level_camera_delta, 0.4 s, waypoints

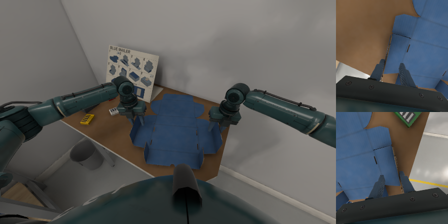R 220 474 352, -10 100 2, 99 10 -11, 41. L -146 474 392, 9 100 -1, 99 -9 -9, 40. Base. Camera 573, 0 71 70, 100 0 0

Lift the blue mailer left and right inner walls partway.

R498506586500500501499 L519506583500500500499 B500500500
